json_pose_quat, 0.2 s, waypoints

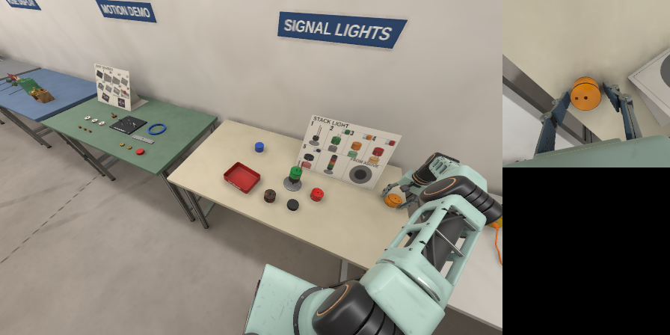R 654 -332 26, 6 -3 -100, 47 89 0, 78. Base. Camera -8 164 762, 61 25 -76, 38 -93 0
{"arm": {"position": [0.654, -0.332, 0.026], "rotation": [0.032, 0.240, 0.970, -0.008], "gripper": 0.078}, "base": [0.000, 0.000, 0.000]}

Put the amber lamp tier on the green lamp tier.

{"arm": {"rotation": [0.032, 0.244, 0.969, -0.009], "gripper": 0.027}}
